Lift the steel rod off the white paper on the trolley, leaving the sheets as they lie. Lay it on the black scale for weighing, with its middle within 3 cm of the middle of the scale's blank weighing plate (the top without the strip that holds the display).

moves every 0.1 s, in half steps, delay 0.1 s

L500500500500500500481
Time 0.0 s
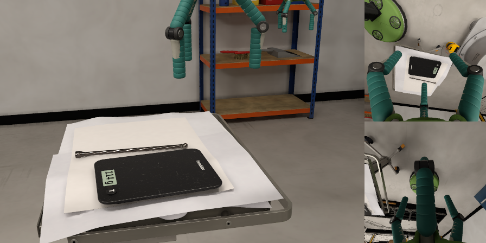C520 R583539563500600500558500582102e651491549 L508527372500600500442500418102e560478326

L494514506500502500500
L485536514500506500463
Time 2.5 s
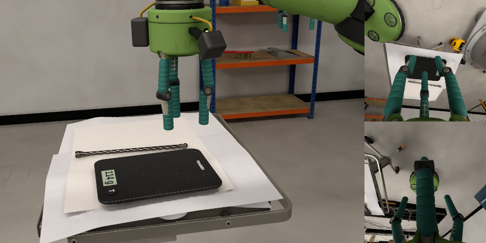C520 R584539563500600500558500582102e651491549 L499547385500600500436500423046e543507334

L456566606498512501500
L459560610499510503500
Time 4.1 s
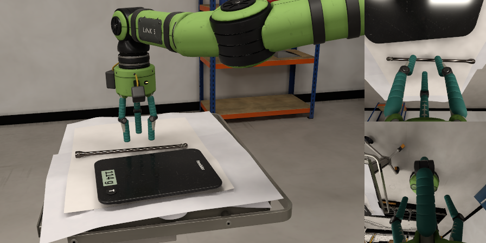C520 R583539563500600500558500582102e651491549 L475578452500600500420500439046e523520401

hold
hold
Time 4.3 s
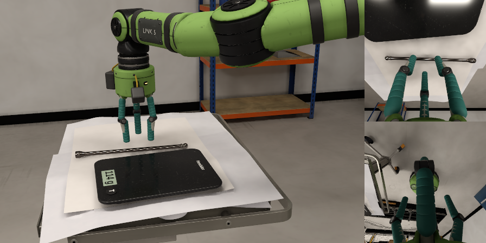C520 R583539563500600500558500581102e651491549 L475578452500600500421500439046e523520402

hold
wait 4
L499514503500502500488
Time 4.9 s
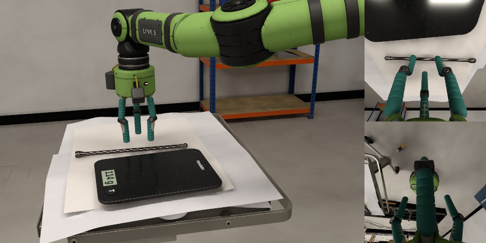C520 R583539563500600500558500581102e651491549 L475578452500600500421500439046e523520402

L500528504500502500475
L500536504
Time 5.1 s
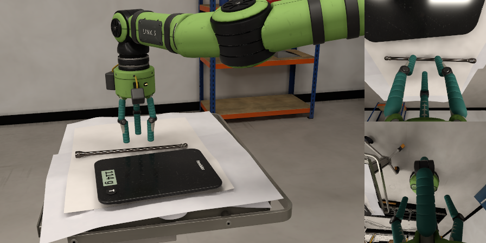C520 R583539563500600500558500581102e651491549 L475579453500600500420500440042e523520402

L499534503
L499526503
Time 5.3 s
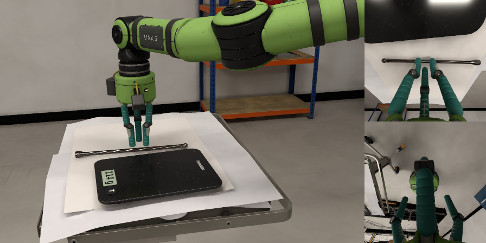C520 R583539563500600500558500582102e651491549 L475583453500600500420500440021e524521403

L501518502
L500512500
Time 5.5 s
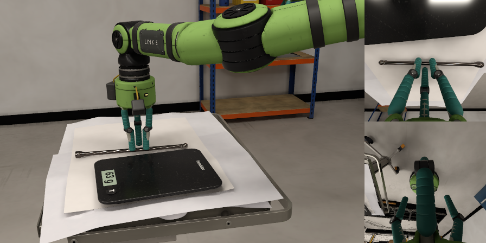C520 R583539563500600500558500582102e651491549 L475585453500600500420500440021e524522404

hold
hold
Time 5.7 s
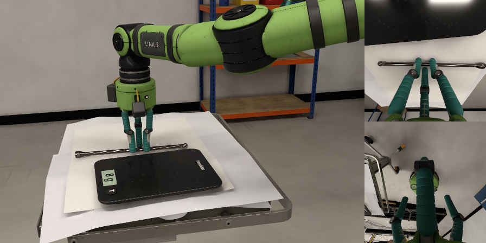C520 R583539563500600500558500582102e651491549 L475586453500600500420500440021e524523404

hold
hold
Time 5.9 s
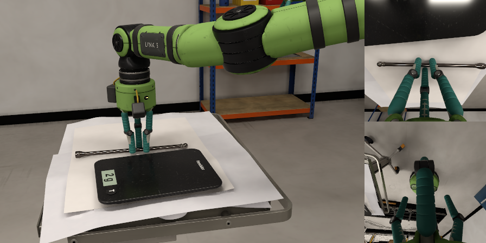C520 R583539563500600500558500582102e651491549 L475586453500600500420500440021e525523404

L500502500
L500502500500500500493
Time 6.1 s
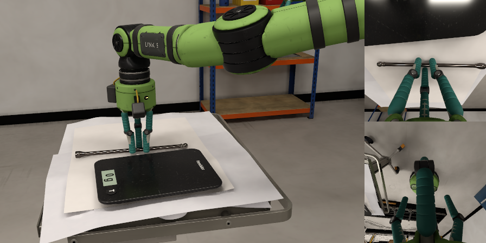C520 R583539563500600500558500581102e651491549 L475586453500600500420500440021e525523404

hold
hold
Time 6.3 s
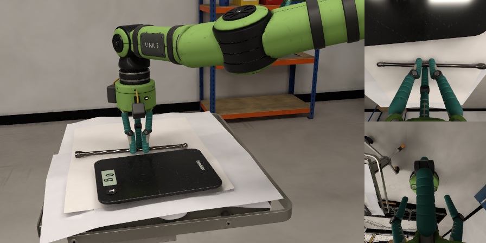C520 R583539563500600500558500581102e651491549 L475586453500600500420500440016e525523404

hold
L500500500500500500492
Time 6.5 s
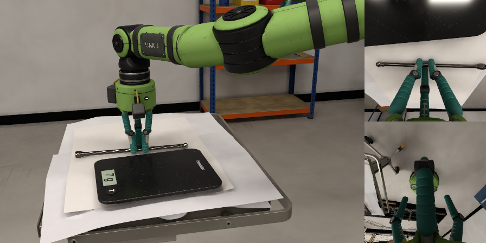C520 R583539563500600500558500581102e651491549 L475586453500600500420500440016e525523404

L500498500500500500492
L500498500500500500492
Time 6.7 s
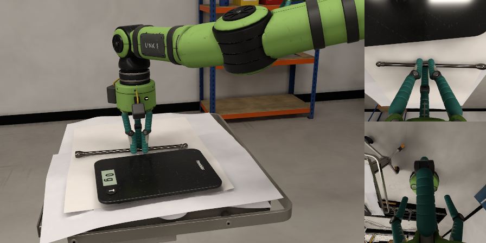C520 R583539563500600500558500581102e651491549 L475586453500600500420500440015e525523404

hold
hold
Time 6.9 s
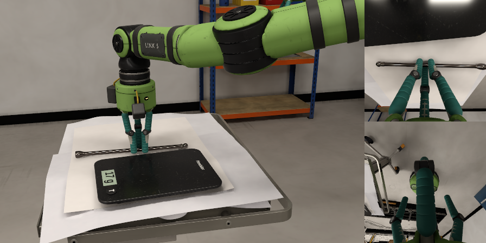C520 R583539563500600500558500581102e651491549 L475586453500600500420500440014e525523404

hold
L502484499
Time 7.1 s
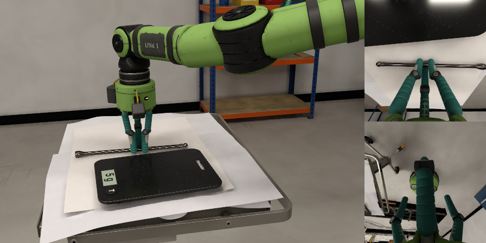C520 R583539563500600500558500581102e651491549 L475586453500600500420500440014e525523404

L502470496500502500500
L505456490500514500500
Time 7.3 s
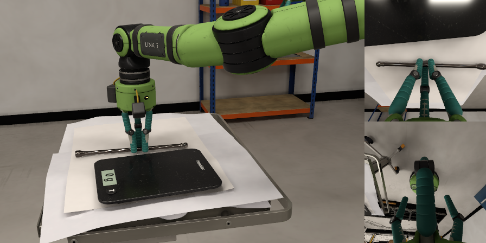C520 R583539563500600500558500581102e651491549 L475585453500600500420500440014e525523404

L508452483500528500500
L512452474501540502500
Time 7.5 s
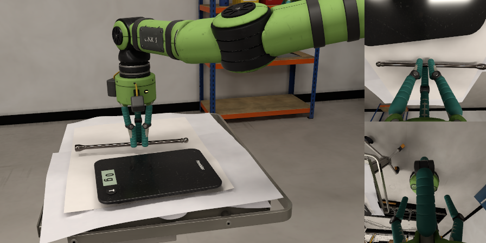C520 R583539563500600500558500581102e651491549 L475582452500600500418500443014e524522402

L513456468503546501500
L516462461503546501500
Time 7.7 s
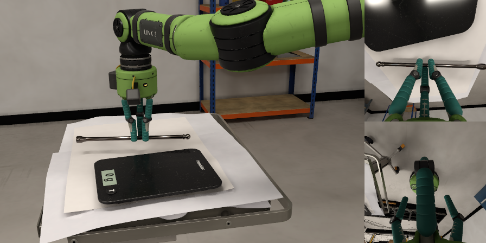C520 R583539563500600500558500582102e651491549 L476577450499600500411499454014e523521399

L518468458501546502500
L519474455500546500500
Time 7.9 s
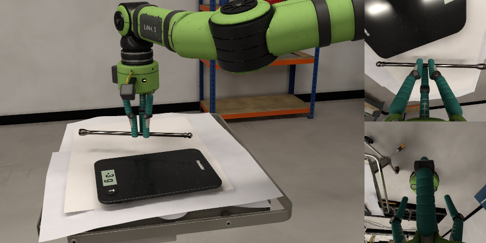C520 R583539563500600500558500581102e651491549 L477574447499600501406499466014e522520393

L519478452500546500500
L521484451500546500500
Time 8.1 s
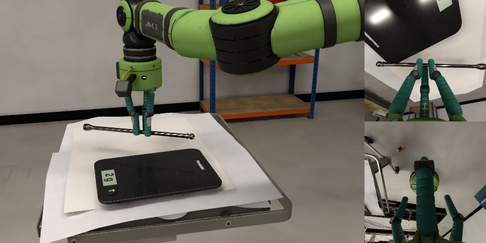C520 R583539563500600500558500581102e651491549 L479572443499600501402499479014e522519388

L522488448501546502500
L522492448501548502500e506490435
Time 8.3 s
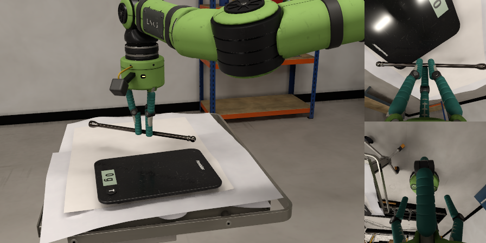C520 R583539563500600500558500581102e651491549 L481571439499600502400499492014e522519382

L522494448501546502500
L522498448500546500500
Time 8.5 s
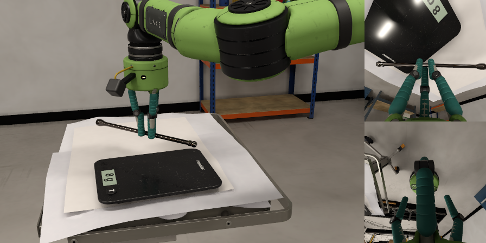C520 R583539563500600500558500581102e651491549 L482570434498600502400498507014e522519377

L523502450502546499500
L522508448502546499500
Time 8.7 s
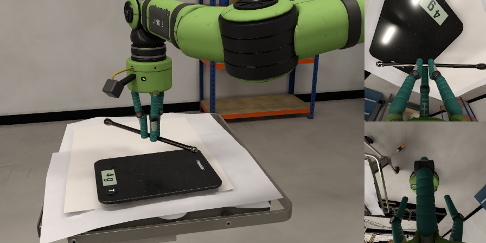C520 R583539563500600500558500582102e651491549 L484570430498600503402498520014e523518371

L523512450501546502500
L521516451501546502500
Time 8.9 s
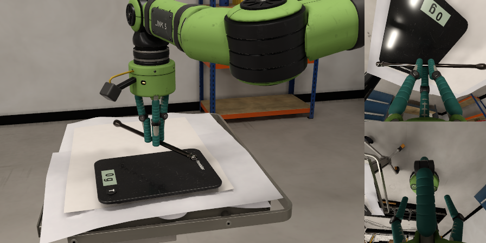C520 R583539563500600500558500581102e651491549 L486571426499600503406498533014e524518367

L519520455501546502500
L516526461501546502500
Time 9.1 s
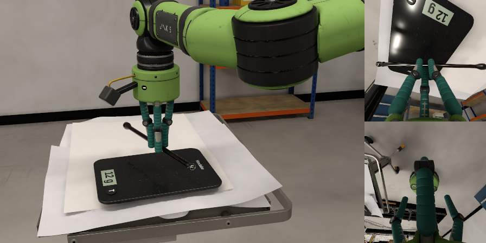C520 R583539563500600500558500581102e651491549 L488572422498600504411497545014e526518362

L512530471501546502500
L509528480501542502500
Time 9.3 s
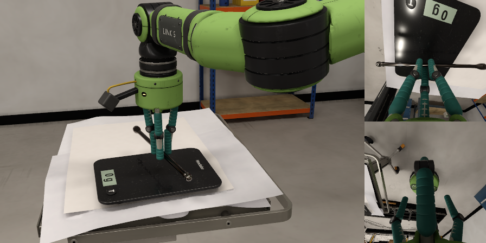C520 R583539563500600500558500581102e651491549 L489575419499600504418496557014e528518358

L504522491500536500500
L501514494500522500500
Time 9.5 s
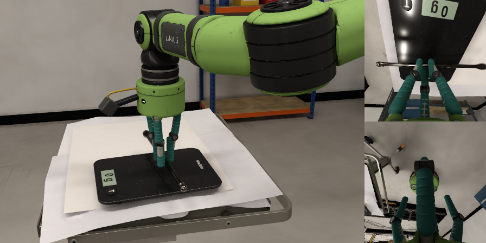C520 R583539563500600500558500581102e651491549 L490577417499600505426496567014e529518356

hold
L500502500
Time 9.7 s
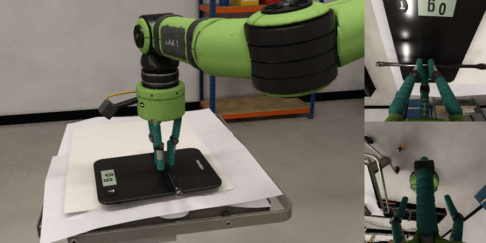C520 R583539563500600500558500582102e651491549 L490578417499600505430496572014e529518356

hold
hold
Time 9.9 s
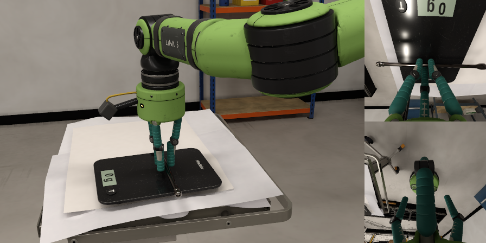C520 R583539563500600500558500581102e651491549 L490579417499600505431496572014e529518355

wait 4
L500500500
L500508500503502501500
L500518500
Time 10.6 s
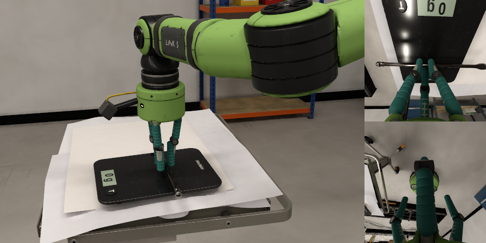C520 R583539563500600500558500581102e651491549 L490579417499600505430496572014e529518356

L502520499
L500518500501502502500
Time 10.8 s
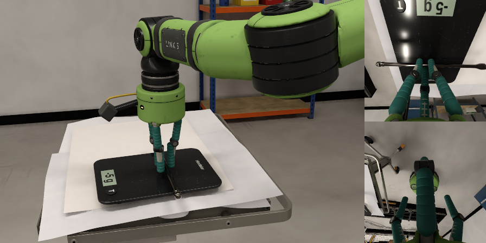C520 R583539563500600500558500581102e651491549 L490580417499600506431495572014e529519355

L500512500
hold
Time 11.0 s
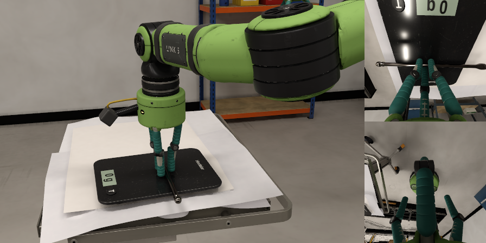C520 R583539563500600500558500581102e651491549 L490581417499600506431495572014e529519355

L500504500
hold
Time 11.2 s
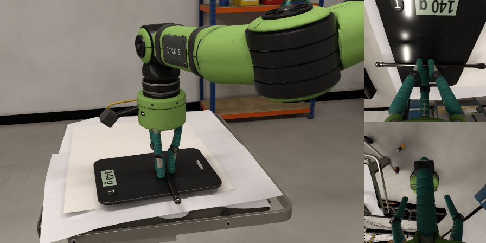C520 R583539563500600500558500581102e651491549 L490582417498600506432495573014e529520355

hold
hold
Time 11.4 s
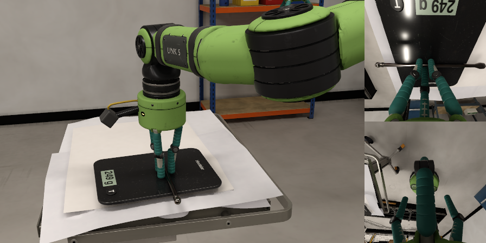C520 R583539563500600500558500582102e651491549 L490582417498600506432495573014e529520355

L500502500500500500532
hold
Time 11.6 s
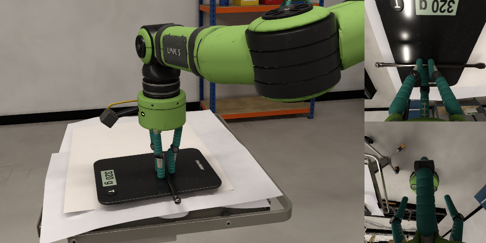C520 R583539563500600500558500582102e651491549 L490582417498600506432495573014e529520355

hold
L499502498
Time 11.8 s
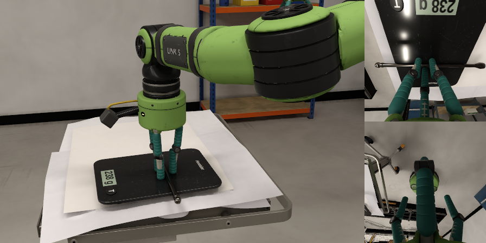C520 R583539563500600500558500581102e651491549 L490582417498600506432495573028e529520355

hold
hold
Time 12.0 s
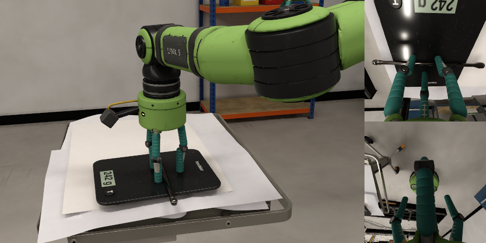C520 R583539563500600500558500581102e651491549 L490582417498600506432495573046e529520355

L499492498
L501472497
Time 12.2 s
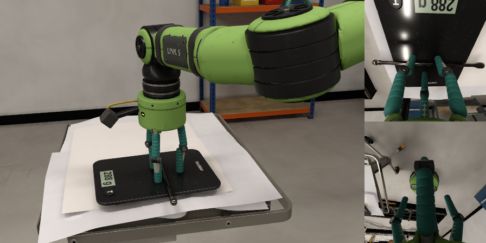C520 R583539563500600500558500581102e651491549 L490582417498600506432495573046e529520355

L501442497
L502410496
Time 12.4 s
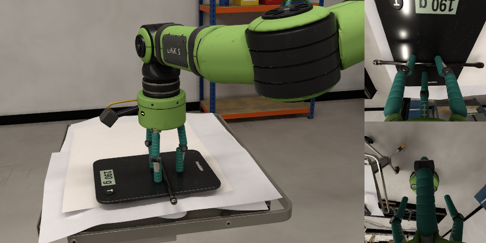C520 R583539563500600500558500581102e651491549 L490581417498600506432495573046e529519355

L502394496
L501390494
